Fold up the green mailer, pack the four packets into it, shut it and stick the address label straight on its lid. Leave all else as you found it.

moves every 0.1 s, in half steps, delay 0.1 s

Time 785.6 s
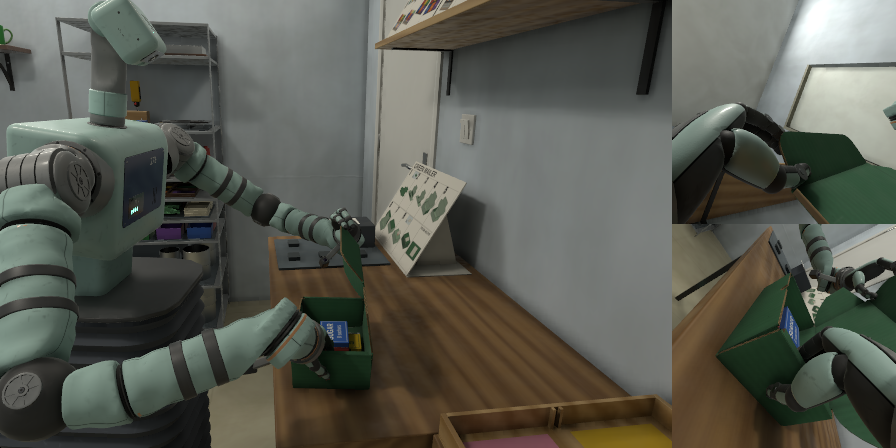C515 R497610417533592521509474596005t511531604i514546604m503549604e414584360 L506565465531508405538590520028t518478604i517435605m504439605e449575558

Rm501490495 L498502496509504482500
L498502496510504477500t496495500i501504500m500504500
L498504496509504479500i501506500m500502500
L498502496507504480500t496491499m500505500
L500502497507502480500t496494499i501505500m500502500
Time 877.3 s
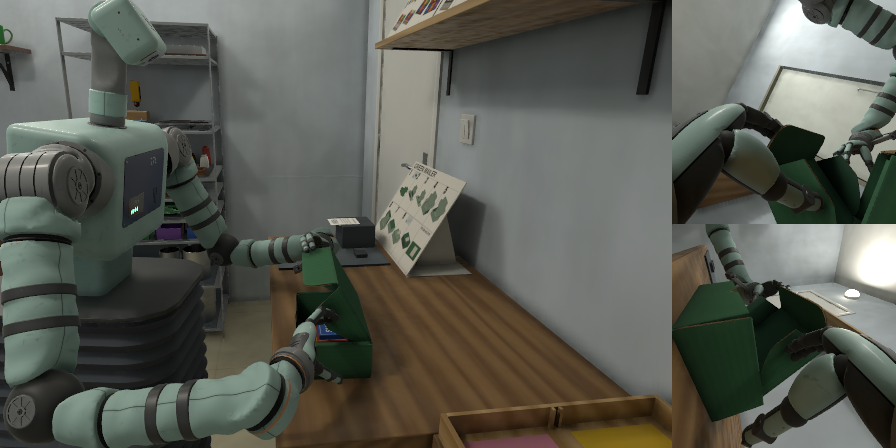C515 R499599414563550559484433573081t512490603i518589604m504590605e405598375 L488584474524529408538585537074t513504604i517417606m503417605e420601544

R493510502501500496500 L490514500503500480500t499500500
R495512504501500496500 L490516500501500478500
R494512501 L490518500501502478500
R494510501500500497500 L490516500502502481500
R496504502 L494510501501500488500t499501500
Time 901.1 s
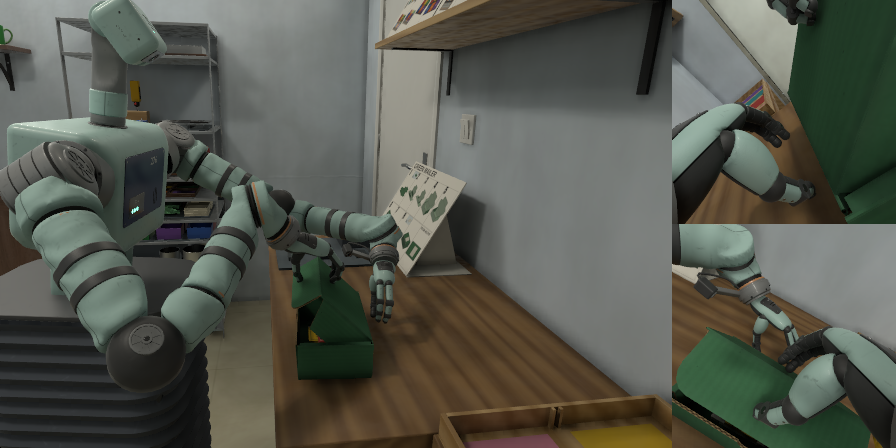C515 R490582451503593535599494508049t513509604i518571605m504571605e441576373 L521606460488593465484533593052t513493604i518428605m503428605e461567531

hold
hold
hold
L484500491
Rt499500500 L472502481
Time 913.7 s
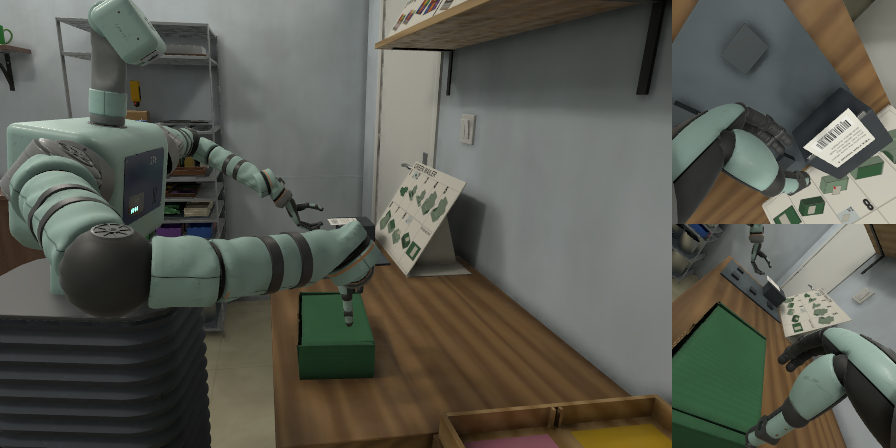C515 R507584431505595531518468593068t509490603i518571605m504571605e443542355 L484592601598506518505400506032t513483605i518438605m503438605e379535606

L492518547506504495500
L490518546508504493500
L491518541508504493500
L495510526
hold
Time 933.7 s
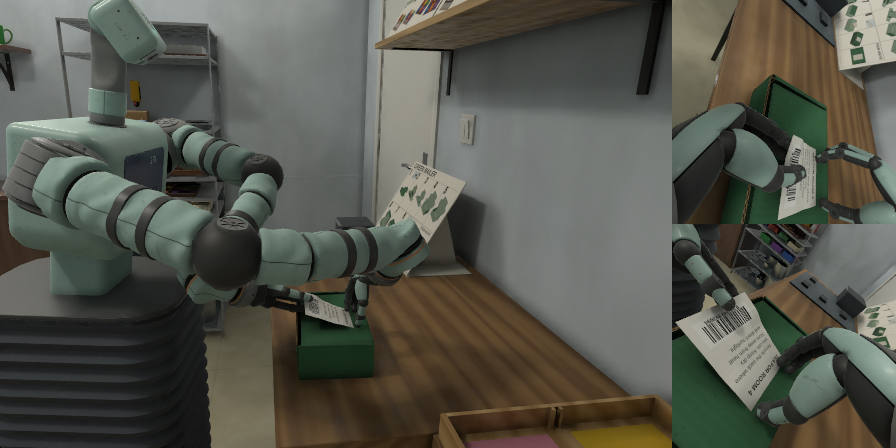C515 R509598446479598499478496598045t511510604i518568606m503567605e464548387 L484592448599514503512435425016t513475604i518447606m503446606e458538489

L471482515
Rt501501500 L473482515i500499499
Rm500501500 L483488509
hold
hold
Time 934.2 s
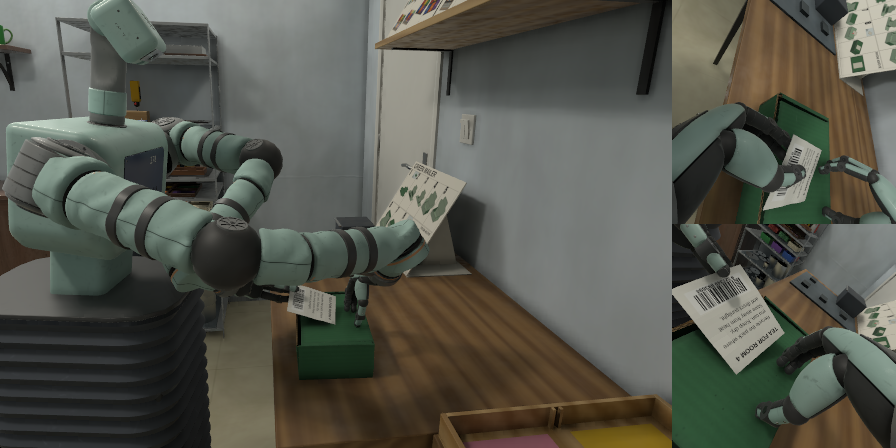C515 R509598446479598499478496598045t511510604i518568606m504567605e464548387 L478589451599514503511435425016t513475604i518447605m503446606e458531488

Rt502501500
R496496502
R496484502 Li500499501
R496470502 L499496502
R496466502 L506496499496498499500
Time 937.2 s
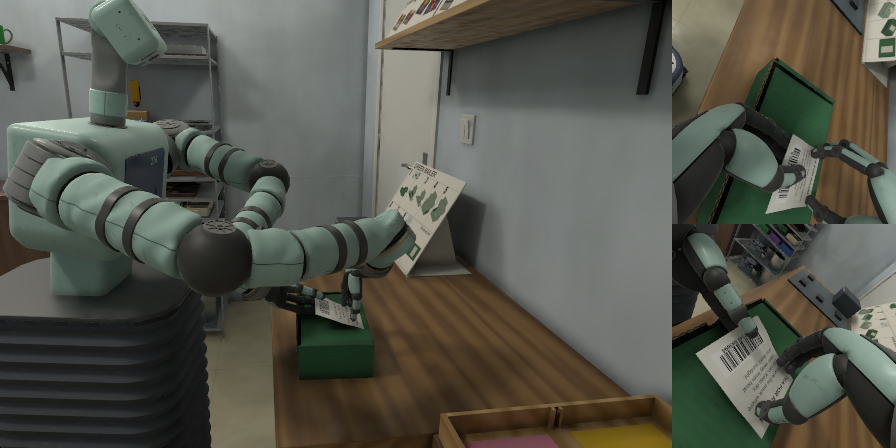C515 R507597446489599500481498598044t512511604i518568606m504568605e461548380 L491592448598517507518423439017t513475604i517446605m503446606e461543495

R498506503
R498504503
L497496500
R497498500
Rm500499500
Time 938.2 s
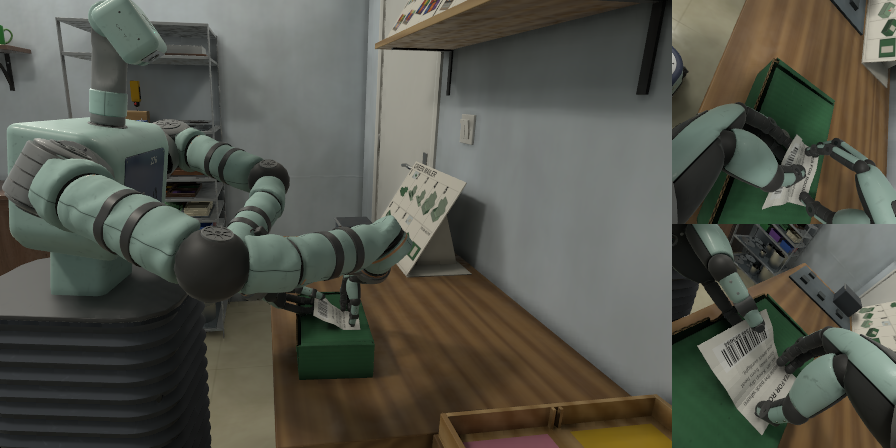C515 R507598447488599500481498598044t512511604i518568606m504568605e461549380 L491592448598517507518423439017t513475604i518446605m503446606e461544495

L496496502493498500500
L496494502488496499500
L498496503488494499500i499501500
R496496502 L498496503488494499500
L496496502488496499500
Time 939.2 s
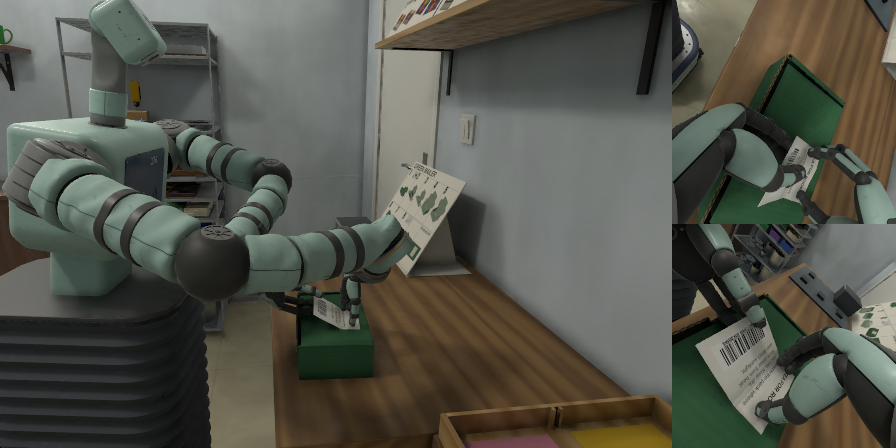C515 R507598447488599500481498598044t512511604i518568606m504567605e461549380 L490592448598517511520415452016t513475604i517446605m503446606e462543497

hold
hold
L497496500i500500501
L498496499
L500496497
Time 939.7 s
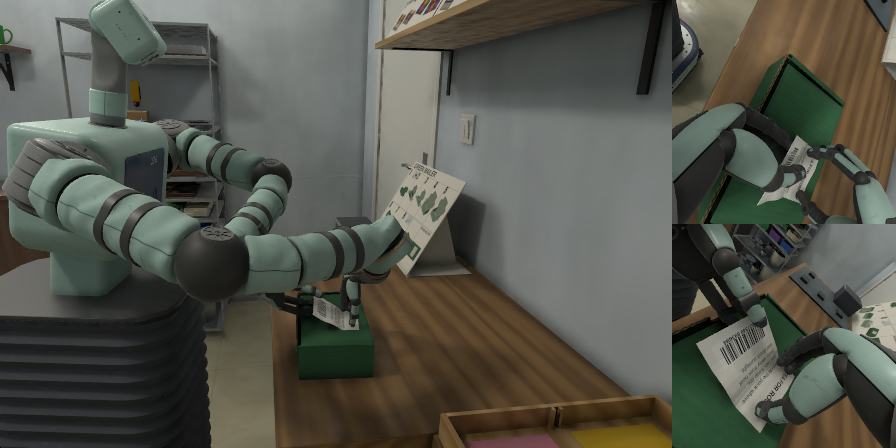C515 R507598446488599500481498598044t512511604i518568606m504567605e461549380 L490592448598517511520415452017t513475604i517445606m503446606e462543497

L500496497i501500500
Li501500499
hold
Li500500499
hold
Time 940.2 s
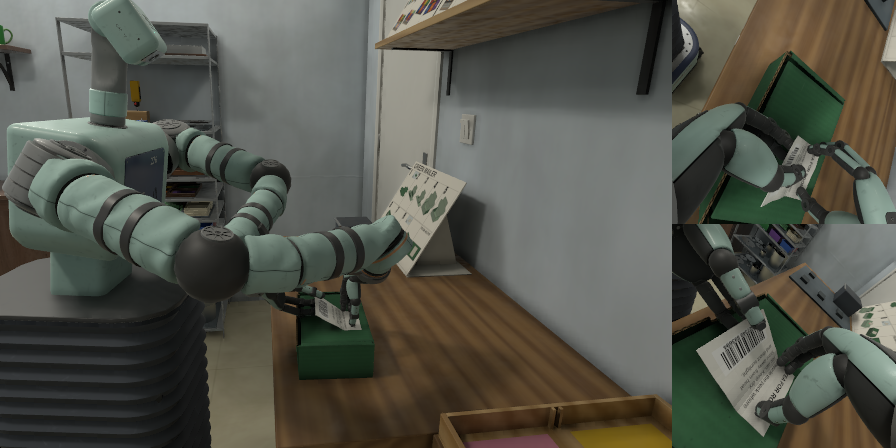C515 R507598446488599500481498598044t512511604i518568606m504567605e461549380 L491592447598517511520415452017t513475604i518446605m503446606e461544496

hold
L498498499
hold
R499500502
R499502502 L499496502
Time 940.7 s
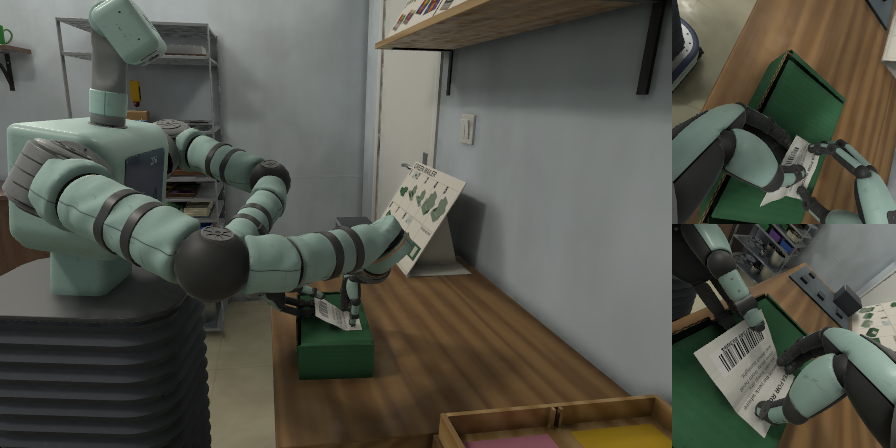C515 R507598446488599500481498598044t512511604i518568606m504567605e461549380 L491592446598517511520415452017t513475604i518446605m503446606e461544496

R499504502m500501500 Li499501500
R499506502
R498506503m499501501
hold
R499506502
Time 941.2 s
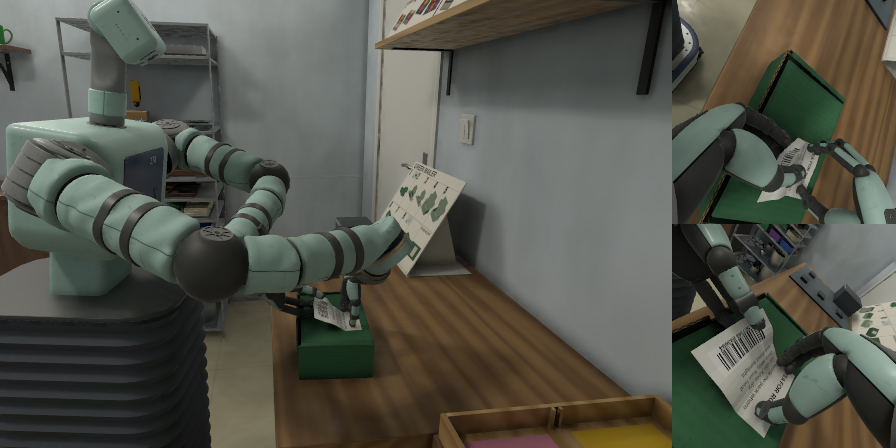C515 R507599447489599500481498598044t512511604i518568606m504566604e461549380 L491592446598517511520415452017t513475604i517446605m503446606e461544496

Li500501500
Rt501501501m499502502 Lm501500499
Rm499503502
hold
Li500499500
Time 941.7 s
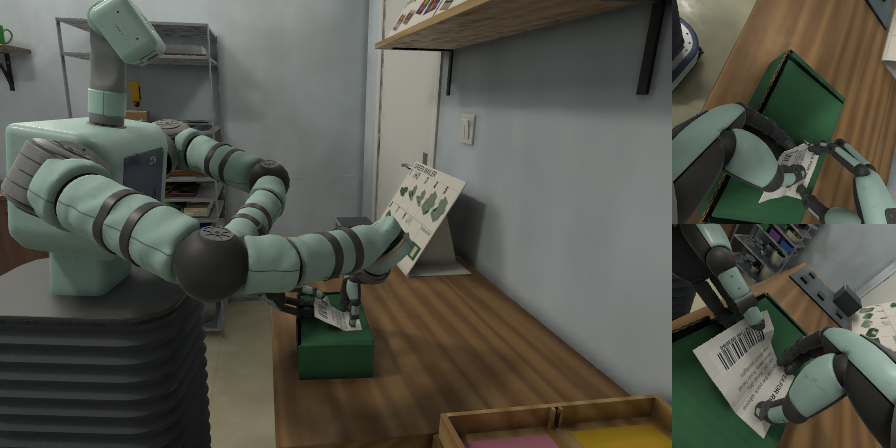C515 R507598447489599500481497598044t513511605i518568606m504567605e461549380 L491592446598517511520415452017t513475604i517446605m504445605e461544496

hold
Rm499503501 L498496503
Rt501500499m499504501 L495496504
L493498502m499501500
L493498502
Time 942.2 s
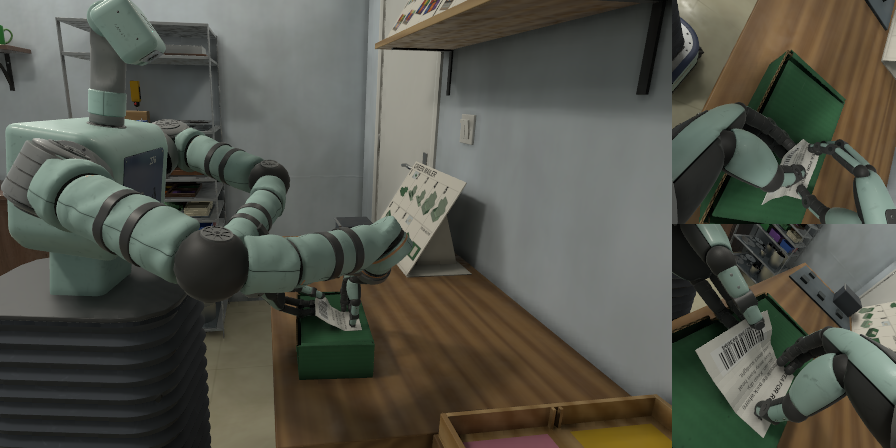C515 R507599447489599500481497598044t513511605i518568606m504567605e461549380 L490592446598517511520415452017t513475604i517446605m504446605e461544496

L493498502
Rm498504502 L492496504
L490496503
L492498504
Rm499505502 L492498504
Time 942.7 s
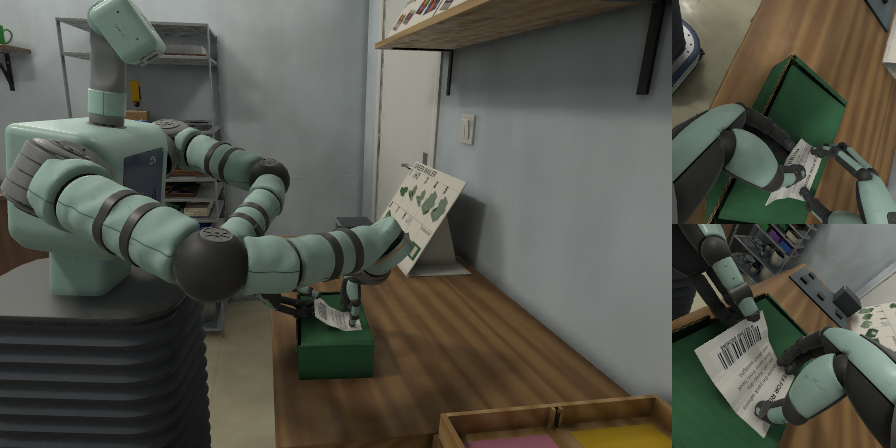C515 R507599447489599501481497598044t513511604i518568606m503567605e461549380 L488592447598517510520415452017t513475604i517446605m503446605e461543496

Rt500500501
hold
hold
Rt499500500m499506501
hold
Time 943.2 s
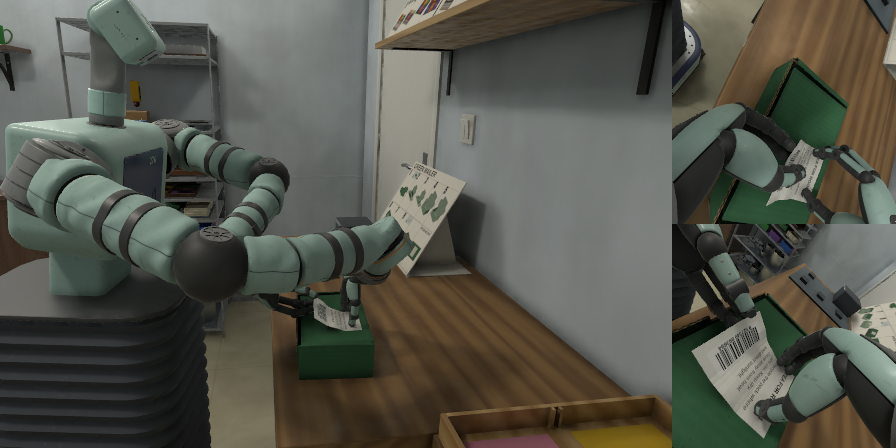C515 R507599447489599501481497598043t513511605i518568606m503567605e461549380 L487592447598517511520415452017t513475604i517446605m503446605e461543496

hold
hold
Rt498499500 L490498503
L481498505
L479496504
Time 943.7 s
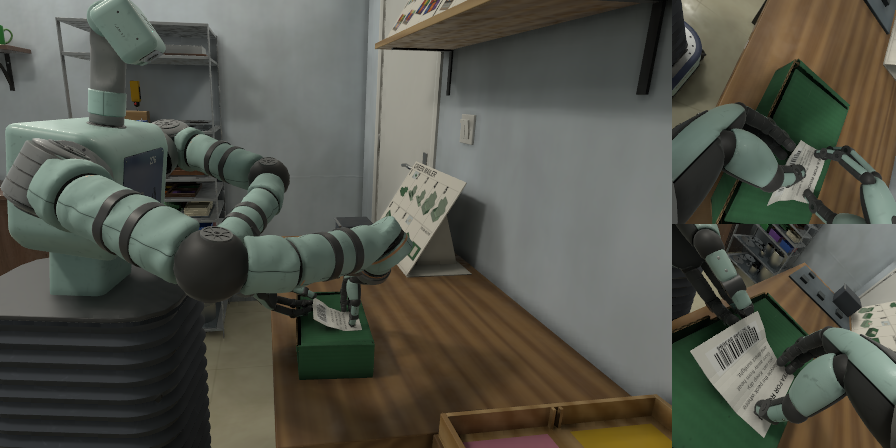C515 R507599447489599501481497598044t513512605i518568606m503568605e461549380 L485592447598517510520415452017t513475604i517446605m503446605e461542495

L479492504
Rm500505502 L479484511
L477476520e508474506
Rt498498500 L476474525
L480476523
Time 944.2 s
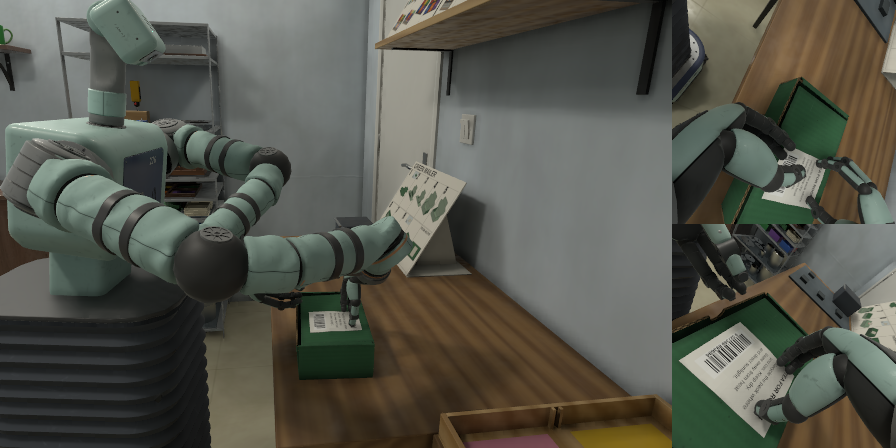C515 R507599447489599501481497598044t513511605i518568606m503568605e461549380 L479588450598517510520415452017t513475604i517446605m503446605e462535496

L489482514500498500500e501470498
Rt497499500 L495492506
hold
hold
L506488538492500504500t500503500i500497500m500496500
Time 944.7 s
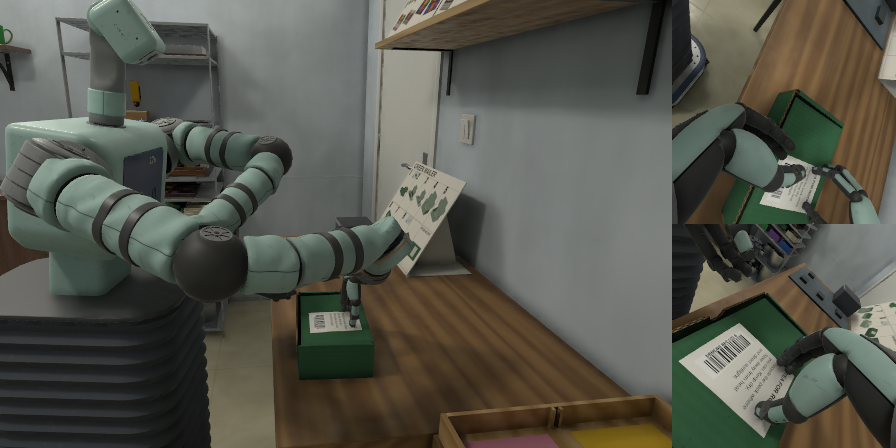C515 R507599447489599501481497598044t512511605i518568606m503568605e461549380 L478586452598517511520415452017t513475604i517446605m503446605e463531496

L511480574484502508500t500509500i500491500m500491500
Rt499498499 L514476591482504511500t500514500i500486500m500486500e537496619
L513476595482504511500t500517500i500483500m500483500
L513474595483502509500t500519500i500482500m500482500
L513474595484502508500t501516501i500482500m501482500e504514636
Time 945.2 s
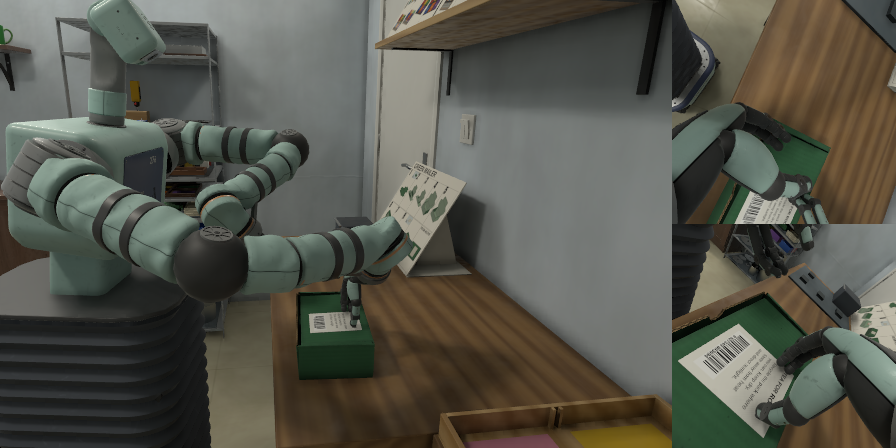C515 R507599447489599501481497598046t511510604i518568606m504567605e461549380 L481581475596527504527410466054t512493605i517427606m503427605e471529527

Rt501501501e502498504 L514476594483502509500t500517499i500487499m501483500
L516478595484502511500t500512498i500491498
Rt502502501 L521484594486502509500t500507498
Rm499505501 L522492593485502506500
L525494592486502505500
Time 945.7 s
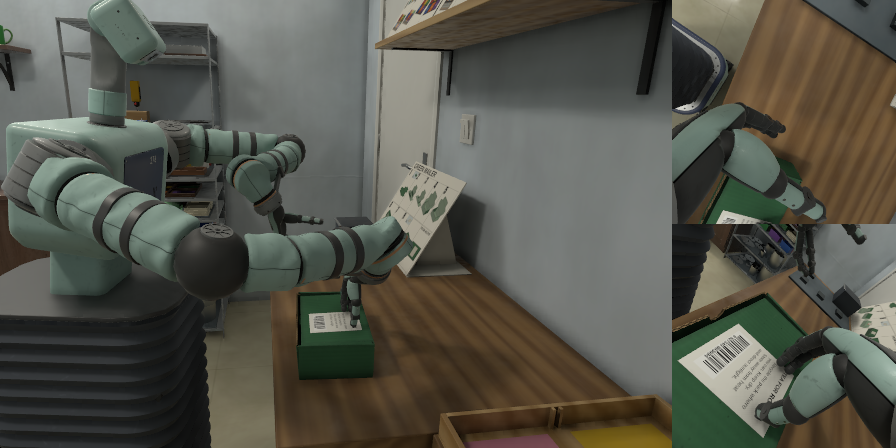C515 R507599447489599501481497598045t511510605i518568606m504568605e461548380 L486576500593536496534408479080t513511603i517415605m504410605e461536565

Rt502502500 L524494591487502507500e421522613
L522494593487502507500
Rt503503500 L521494594487504507500
L520494596487504507500
L518494589488502506500
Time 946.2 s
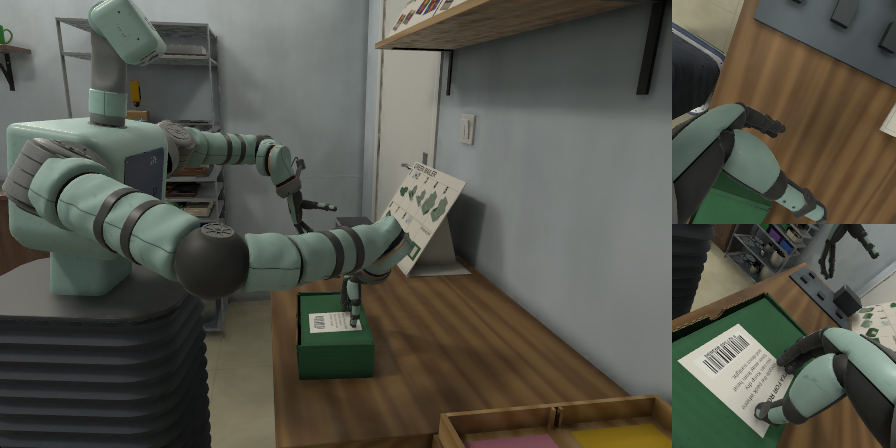C515 R507599447489599500481497598045t513510605i518568606m503568605e461548380 L493576525590542488541409490080t513511603i517415605m504410605e437536593

Rt502503500 L512494554493502502500
L505496516497502500500
hold
hold
Rt500501500
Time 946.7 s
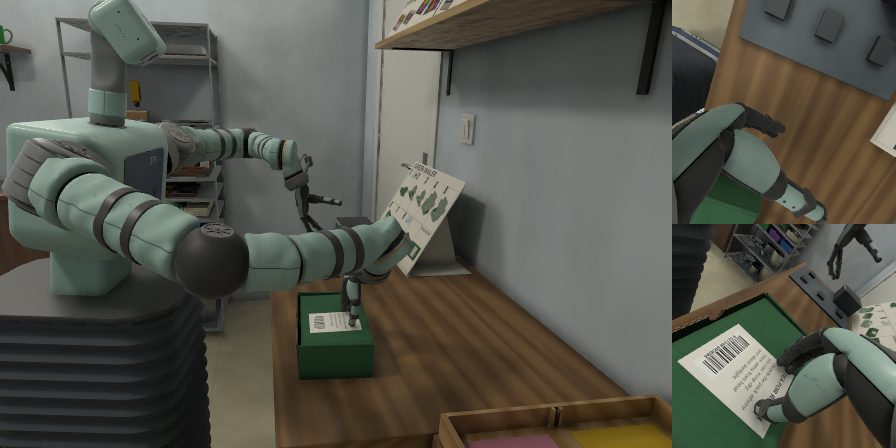C515 R507599447489599500481497598044t514512605i518568606m503568605e461548380 L494575532589543486542410493080t513511603i517414605m504410605e430533597

hold
L498498499
hold
Rt499501500 L498498499
L498498499
Rt499500500
hold
R497500500
R497492500
R486488499
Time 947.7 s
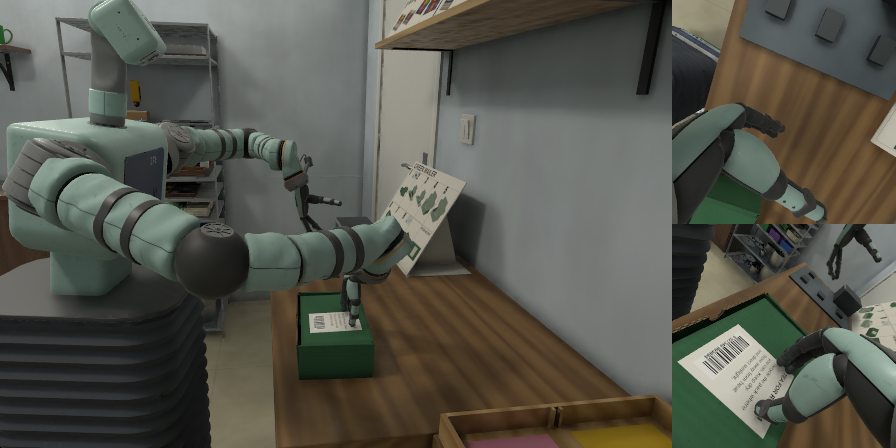C515 R507598447489599500481498598045t513512605i518568606m503571606e461548380 L494575532589543486542410493080t513511603i517414605m504410605e430533597

R462492494t500499500m501499500
R456500492m501496499
R469506494
R484510495m500497499
R495510496
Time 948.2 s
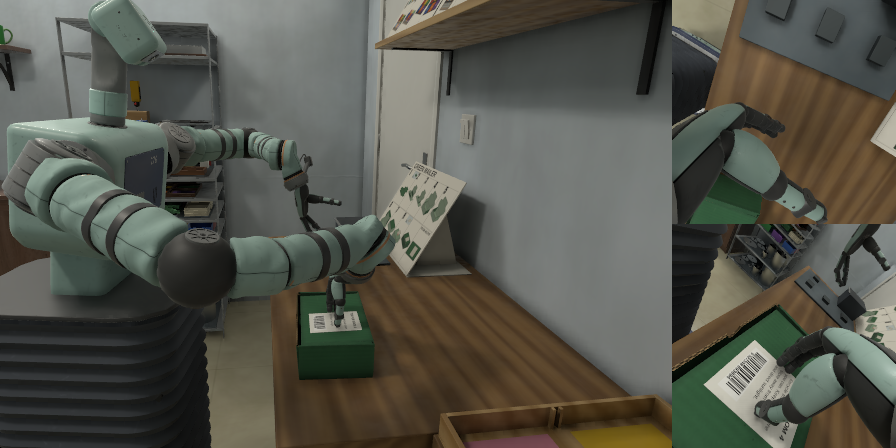C515 R499599446489599500481498598045t513511605i518568606m504569605e458549374 L494575532589543486542410493080t513511603i517414605m504410605e430533597

R498508496
hold
L500498497
Rm500498501
R500502497
R498494499
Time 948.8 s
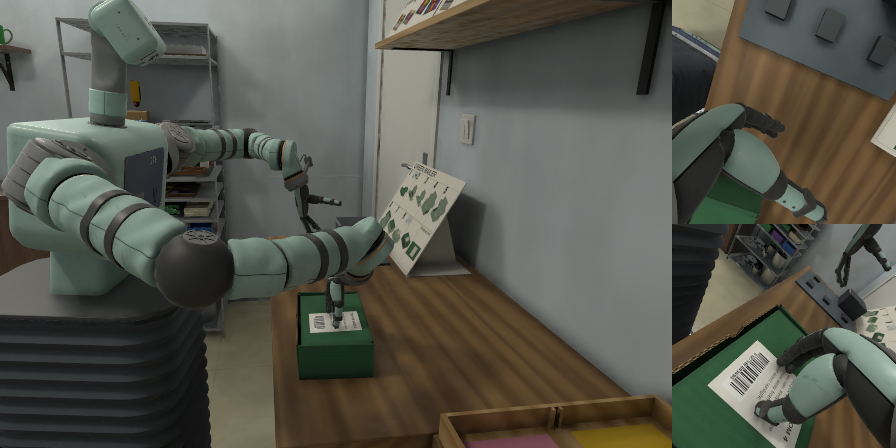C515 R499599446489599500481498598045t513511604i518568606m504569605e458549374 L494575532589543486542410493080t513511603i517413605m504410605e430533597

R482490497
R456492494
R450498492
R466504495m500501500
R487508497
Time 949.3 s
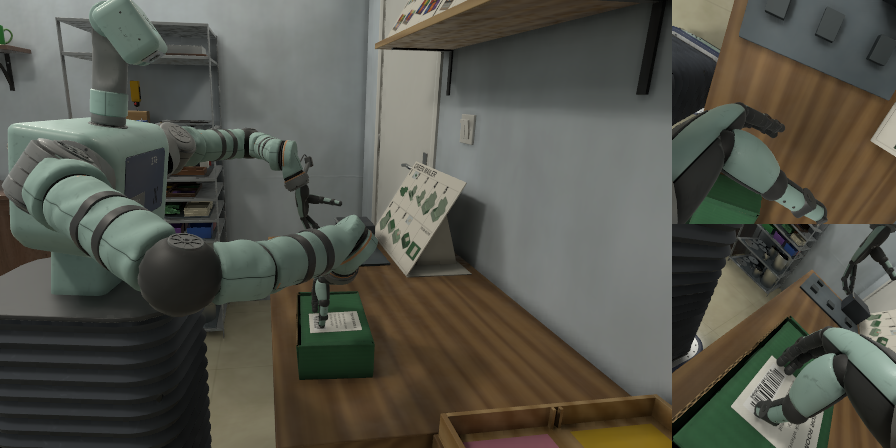C515 R491599444489599500481498598044t513511605i518568606m503567606e454549368 L494575532589543486542410493080t513511603i517413605m504410605e430533597

R497510500
R500508500
R498508499m500501500
hold
Rt499501500m499502501
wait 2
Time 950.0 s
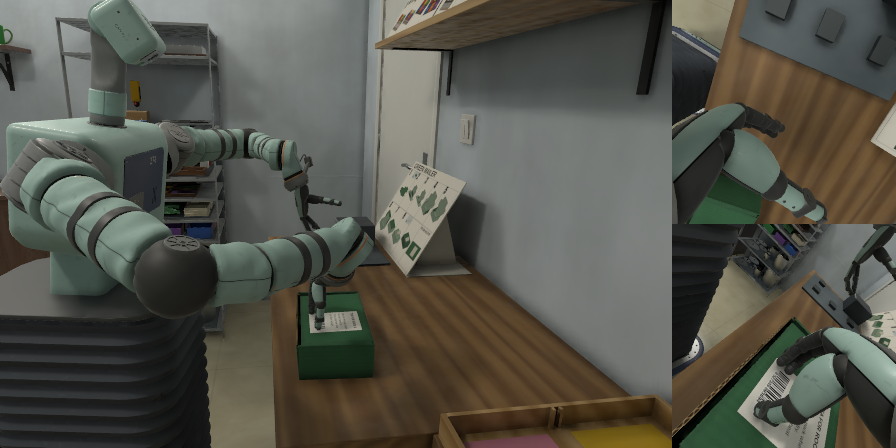C515 R491599445489599500481498598044t513510604i518568606m504567605e454549369 L494575532589543486542410493080t513511603i517413605m504410605e430533597

R498496499
R500488500t500502500m500503501
R500486500t500501500
Rm500500499
Rm500499500
Rt500499500
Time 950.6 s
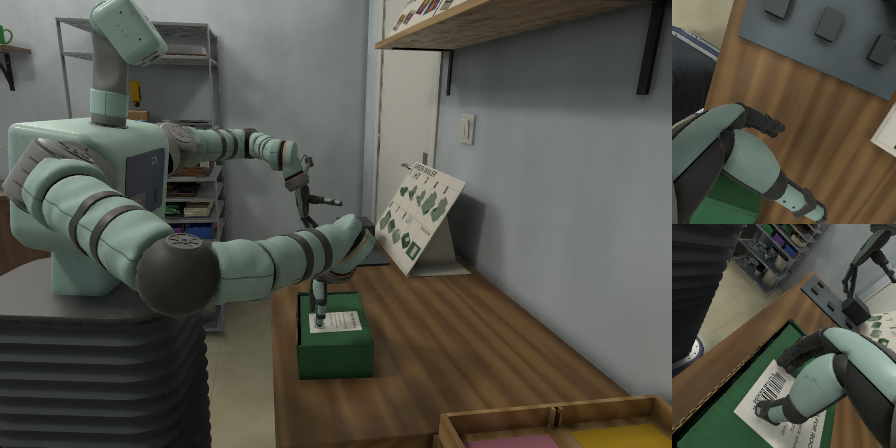C515 R491598445489599500481498598044t512512604i518568606m503569605e454548368 L494575532589543486542410493080t513511603i517413605m504410605e430533597

Rm500499500
hold
R501500498
hold
hold
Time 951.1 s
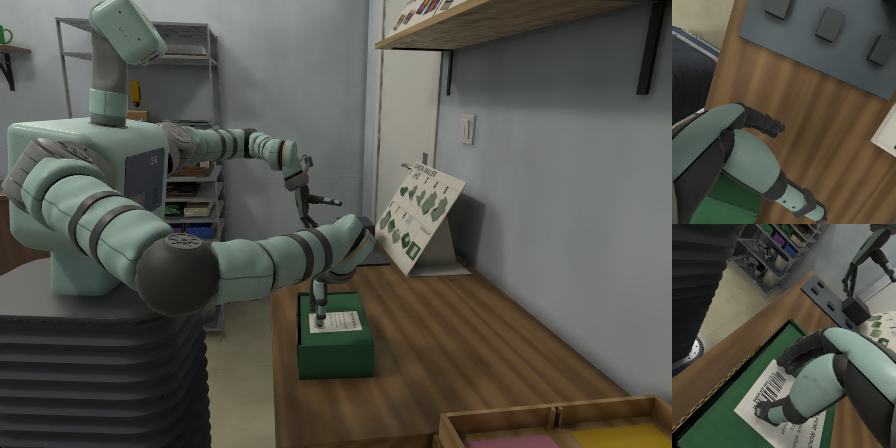C515 R492598444488599500481498598044t512511604i518568606m503568605e454548369 L494575532589543486542410493080t513511603i517413605m504410605e430533597

hold
R500496497t500506500i500494500m500494500
Rt500511500i500489500m500489500
R500496497t500512500i500488500m500488500
Rt500511500i500487500m500488500
R498500499t500509500i500494500m500495500
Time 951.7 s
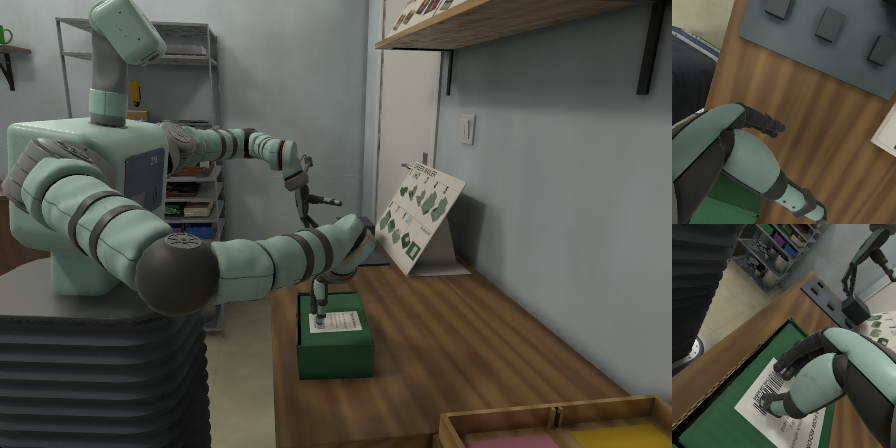C515 R492598444488599500481498598021t512522605i518555606m503555605e454548368 L494575532589543486542410493080t513511603i517413605m504410605e430533597

R497504500t500503500i500495500m500495500
R497506500t500504500
R497506500t501504498i500495498m500497499
R497506500t500502500i500499500m500499500
R498508499
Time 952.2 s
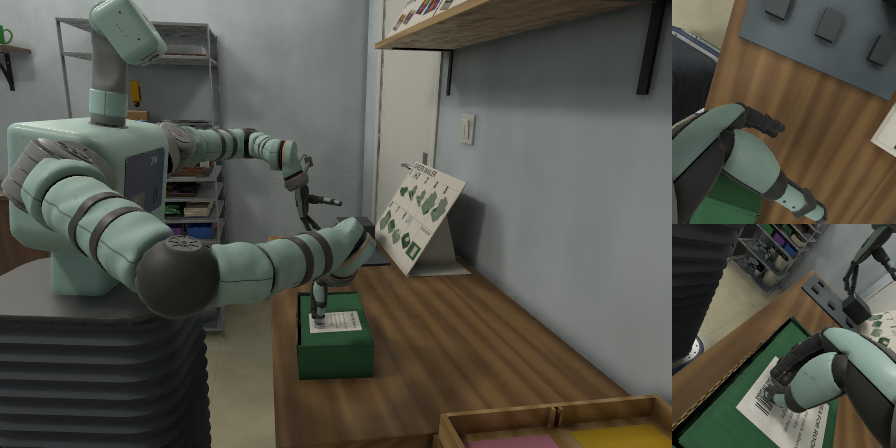C515 R492599445489599500481498598008t513529604i518548605m503550604e454549369 L494575532589543486542410493080t513511603i517413605m504410605e430533597

hold
R500506497
R504506498
R508504499
R513504500m500502502
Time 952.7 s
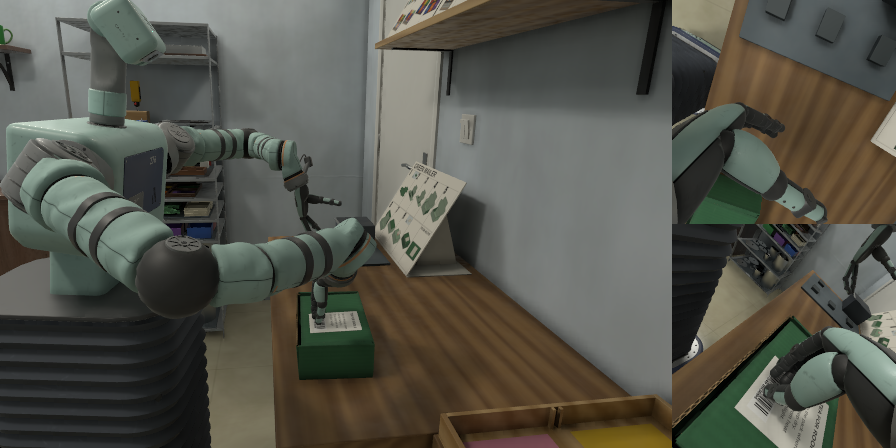C515 R493599445489599500481498598007t514530604i518550606m503549604e455549370 L494575532589543486542410493080t513511603i517413605m504410605e430533597

R513502500
R516504499t497498500
R516504499
Rm500504503
hold
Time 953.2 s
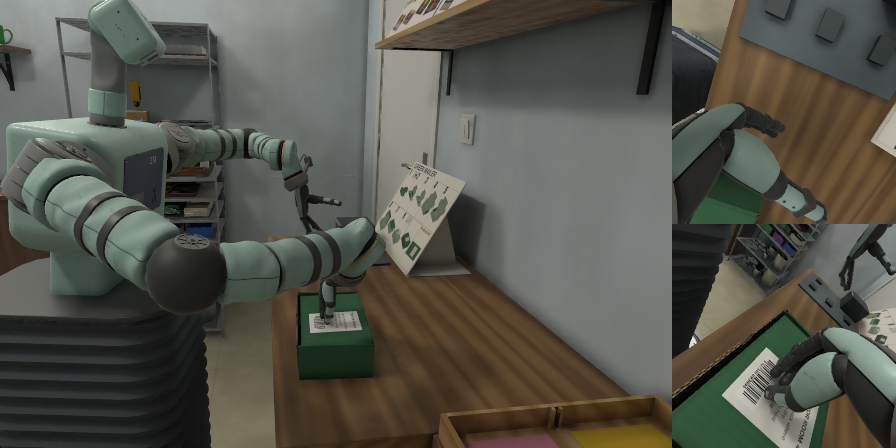C515 R496599445489599500481497598008t512528604i518550606m504547604e456549372 L494575532589543486542410493080t513511603i517413605m504410605e430533597

Rm499505503
Rm499506503
R501504498t501500500m499507503
R510506500
R520506500
R524504501m499508504
R524504501
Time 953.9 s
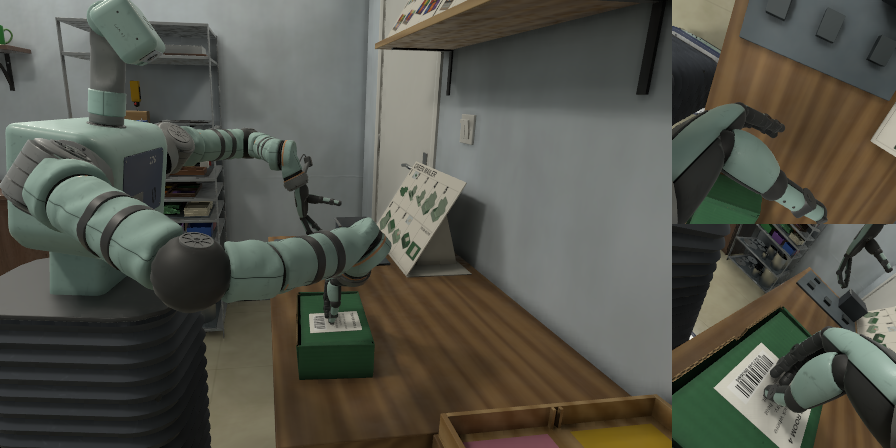C515 R500599445489599500481497598009t513528604i518550606m503549604e458549374 L494575532589543486542410493080t513511603i517413605m504410605e430533597

R523504500
R521504499
R522504501m499507504
R522504501
R521506499m500507503
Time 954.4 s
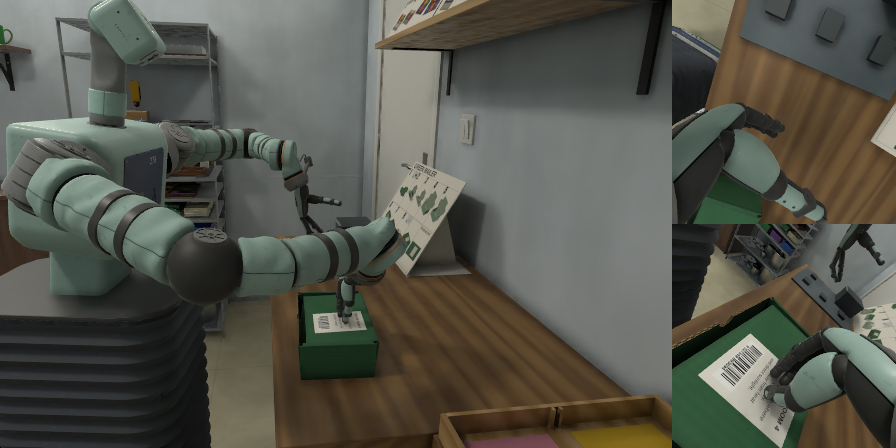C515 R505599446488599501481497598009t513528604i518550606m503550605e460549379 L494575532589543486542410493080t513511603i517413605m504410605e430533597

R520506500
R511506508
R502506517m499506503
R497506523e508498516
R495504524
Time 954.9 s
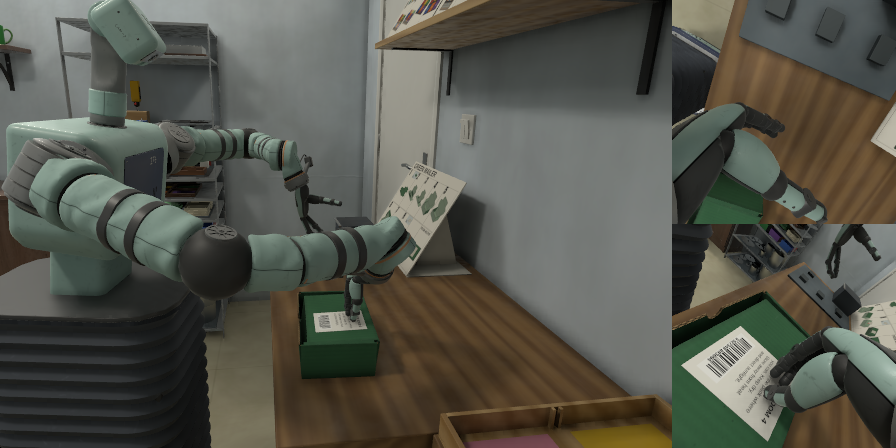C515 R508599449489599500481498598009t513528604i518550606m503548604e462549383 L494575532589543486542410493080t513511603i517413605m504410605e430533597

R486504515t500501500m499510504
R480506507
R474506501m500511504
R471506495
R471506495m500510504
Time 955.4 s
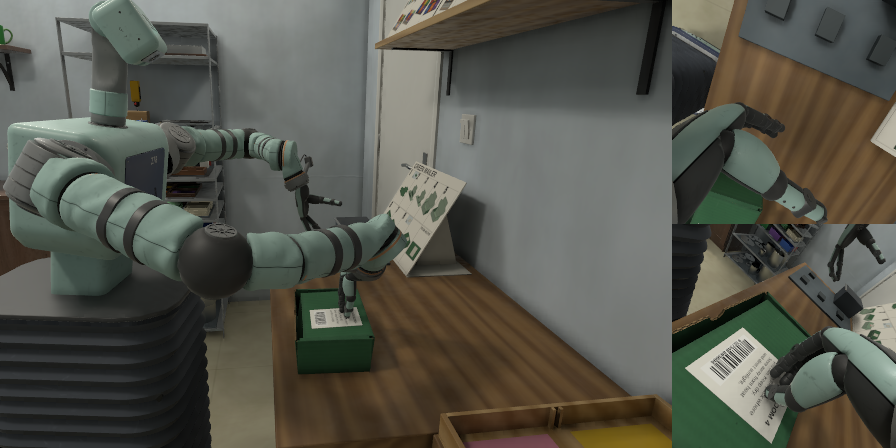C515 R503599451489599500481498598008t513529604i518550606m503549605e461549380 L494575532589543486542410493080t513511603i517413605m504410605e430533597

R472504497
R472504497t500499501m500510505
R472504497m500509504
R472506497
R472506497
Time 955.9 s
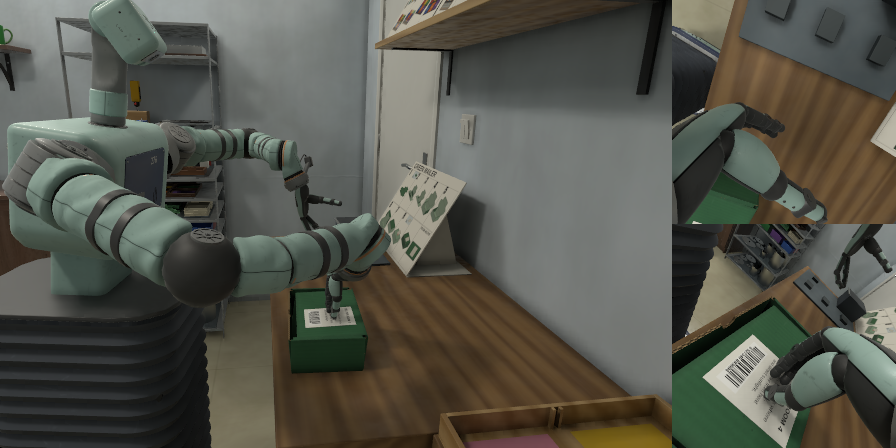C515 R498599450489599501481498598010t512528605i518550606m503552606e458549375 L494575532589543486542410493080t513511603i517413605m504410605e430533597

R472506497m501507503
R472508497t500500499m501506502
R472508497m501505502
R472508494m501504502
R480506487m500504502
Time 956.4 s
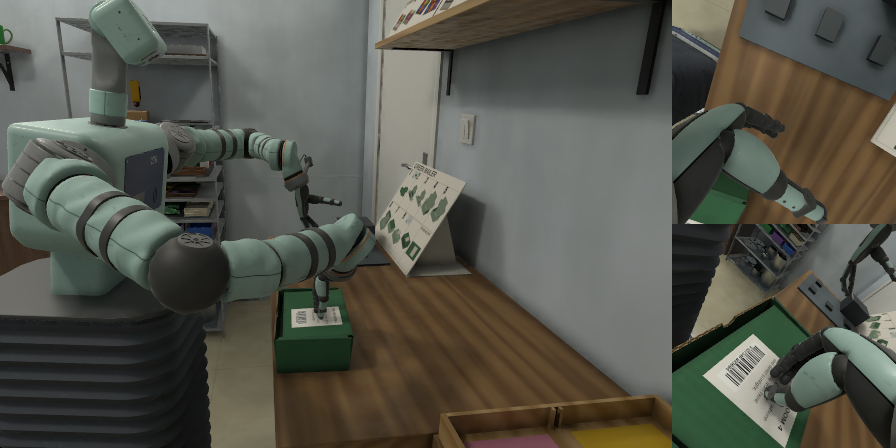C515 R491599449489599501481497598011t512528604i518550606m504553606e456549371 L494575532589543486542410493080t513511603i517413605m504410605e430533597

R490506480m500503502
R499508474
R501508473m500499501
R501510468m500494500
R501512468m500492499
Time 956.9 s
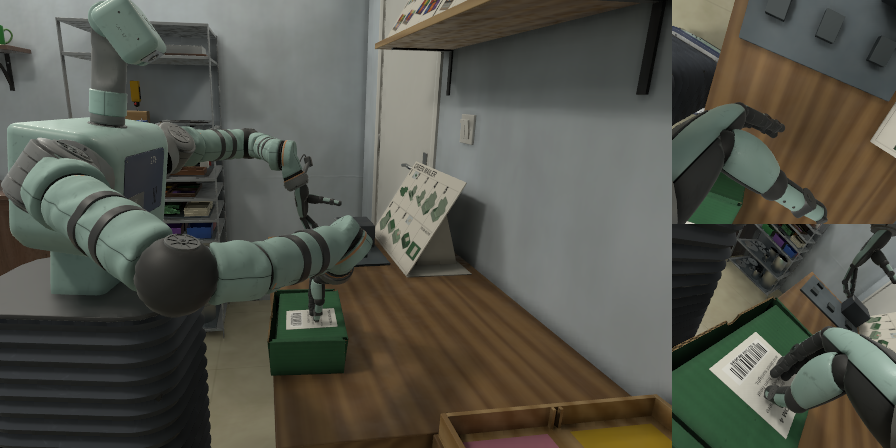C515 R491598445489599501481497598014t512528604i518550606m503559608e453549368 L494575532589543486542410493080t513511603i517413605m504410605e430533597

R501512468m500491499
R501510473m500490498
R507510480m500491498
R517508491m500493498
R525506497
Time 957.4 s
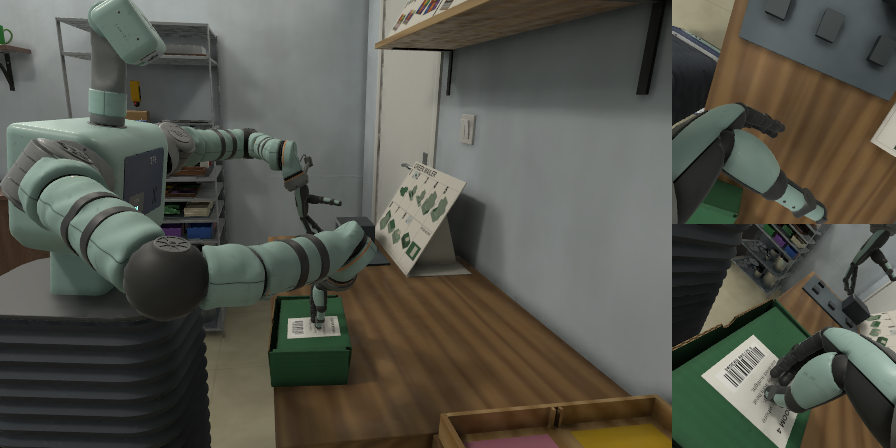C515 R493599440489599501481497598009t513528604i518550606m504549605e453549367 L494575532589543486542410493080t513511603i517413605m504410605e430533597

R528504499
R528506499
R528506499t499501501
R528504499t499502501m500499500
R529504502
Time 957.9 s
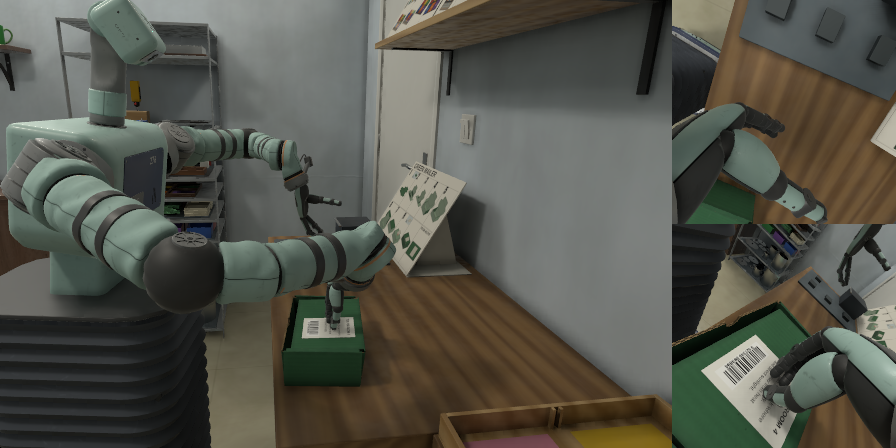C515 R501599440488599500481498598008t514529605i518550606m504549605e456549372 L494575532589543486542410493080t513511603i517413605m504410605e430533597

R528504503t498501500
R528504503m500499499
R528502503t497500499
R523502503m500499499
R514502501t496500499m500499499
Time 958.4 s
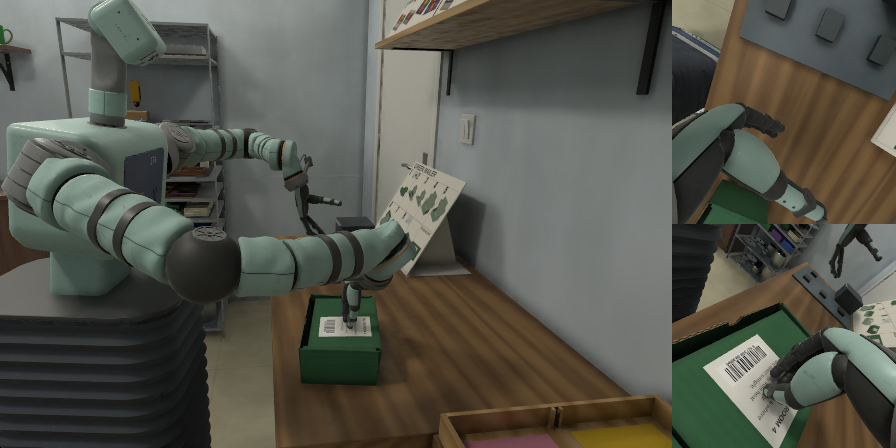C515 R508599441488599500481498598008t514529604i518550606m504549605e460549378 L494575532589543486542410493080t513511603i517413605m504410605e430533597

hold
Rt497499500
R498500499m500500501
L496500492t500498501i500502500m500503500
R500494497t498498501 L489506459500498497500t500492501i500507500m500508500
R502488497 L481512423499496494500t500489501i500510500m500512500
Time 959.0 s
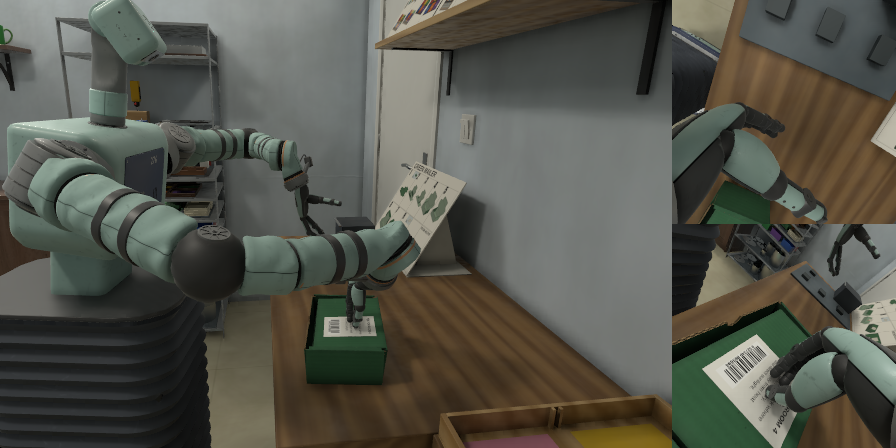C515 R509599441489599500481498598008t511529604i518550606m504549605e460549379 L494576530589543486542410493080t513510603i517416606m504412605e433535595

R516486495t501500500m500501499 L478514407499496492500t500488501m500512500
R526490492t502501500 L475514408499496492500i501509499m500512500
R521498496 L472514405500496493500t500493499i501511500m500512500
R508504499 L470514404500496493500t500496498i500512500m500512500
R502506497 L470514407498496493500t500492499i500505500m499510500e562536406
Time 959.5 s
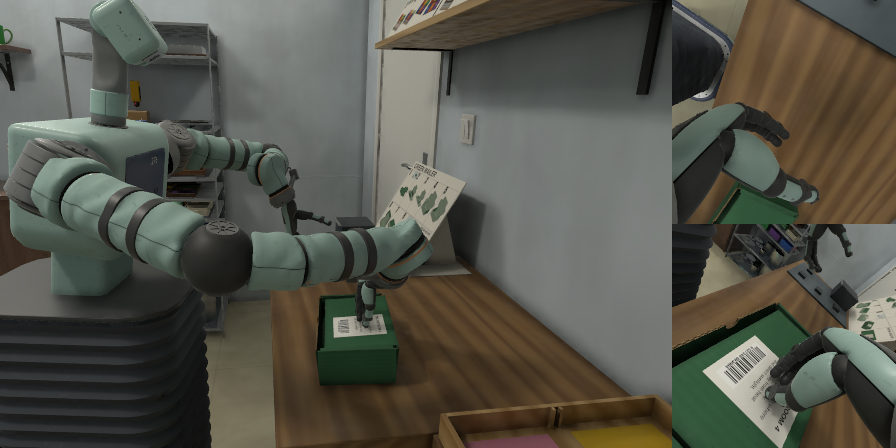C515 R514598440488599500481498598009t512529604i518550606m503551605e462548383 L488580505593536489536407495052t513496605i518431605m504430605e453545575

R500508497t501499500e502500507 L472514411498496493500t500489500i500505500m499505500
Rt501499500 L477520417498496493500t500497500m500501500
Rm500498499 L484526422499498494500t501488499i500511499m500505499
Rm500498500 L487528427499498494500t500498500i500502500m500502500
R498502499t502498501 L487526427499498494500t500496500m500501500e511532420
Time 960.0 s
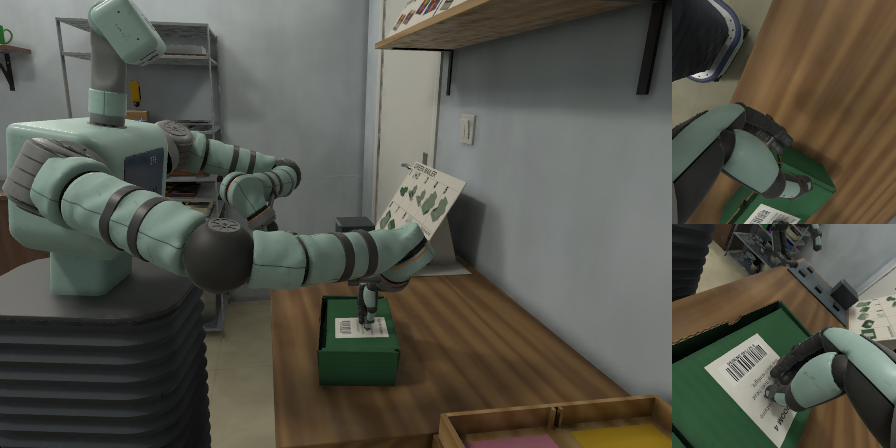C515 R514599440489599500481498598009t512529604i518550606m504551605e463547383 L482586482595530492529404497031t513484604i518442605m503439605e464553550

R501492498m500497500 L487526427499498494500
R506480502500502500500 L489528429498496493500
R523474523501512496500 L486528429498496493500
R538478542500524490500 L484526435499498494500
R545492550500530487500t500500499m499499499 L493518457498500496500
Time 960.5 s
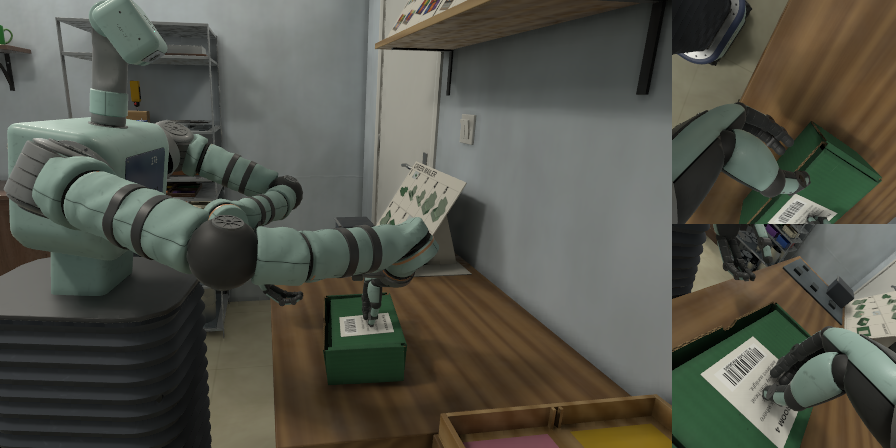C515 R520596444492600501490498599010t514527605i518550606m504550606e464546386 L480595460597523496523403498031t513483604i518439605m503439605e464560527

R545506547497530488500t499501499 L504510475
R529518537497524490500 L511508483
R508526526500516493500 L514506485
R495526514 L512506484498500499500
R490524503500502497500i500502500m500501500 L511504483
